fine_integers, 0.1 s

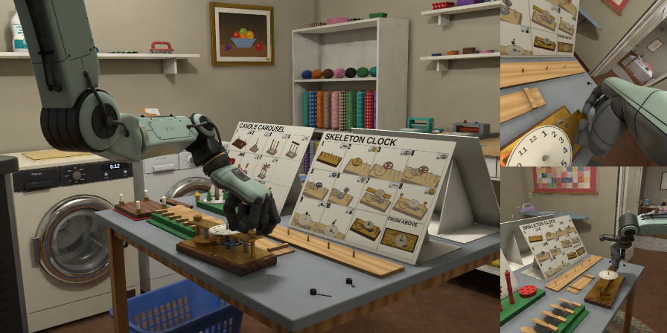R 503 -98 76, 1 0 -100, 6 -100 0, 7, tips 22 38 127, 25 73 131, 8 54 75, -13 52 67. Base. Camera -456 -642 415, 86 49 -16, 49 -87 -3
50263,-9833,7634,-31386,-921,-236,658,2207,3788,12733,2485,7291,13050,812,5420,7532,-1335,5198,6731,0,0,0

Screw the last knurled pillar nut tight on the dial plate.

50268,-9668,7408,-30995,4948,13,0,2324,4383,12528,2586,6550,12702,814,5341,7577,-1334,5206,6734,12,0,2
